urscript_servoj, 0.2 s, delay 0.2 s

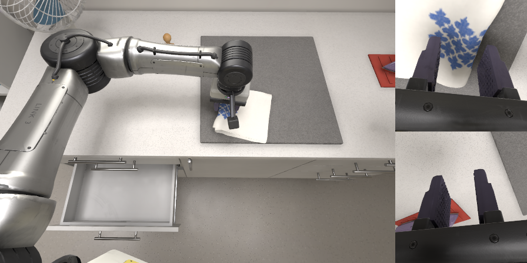R joints 103 56 -96 88 -83 95 -146, 562 -380 1105, 0 0 -100, 3 100 0, 30. L joints 82 21 -88 98 82 -88 85, 503 25 964, 1 -3 -100, -14 99 -3, 44. Torso joints 334. Base. Camera 213 18 1457, 34 12 -93, 32 -95 0
servoj([1.8036, 0.9724, -1.6751, 1.5358, -1.4444, 1.6602, -2.5456]) # right
rq_move(174) # right
servoj([1.4284, 0.3700, -1.5419, 1.7135, 1.4342, -1.5351, 1.4850]) # left
rq_move(135) # left
set_torso([0.334])
set_base([0.000, 0.000, 0.0000])

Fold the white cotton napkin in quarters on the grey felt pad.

servoj([1.8030, 0.9724, -1.6753, 1.5359, -1.4447, 1.6594, -2.5456]) # right
servoj([1.3962, 0.3704, -1.5778, 1.6988, 1.4016, -1.4874, 1.4772]) # left
rq_move(114) # left
set_base([0.000, 0.000, 0.0004])
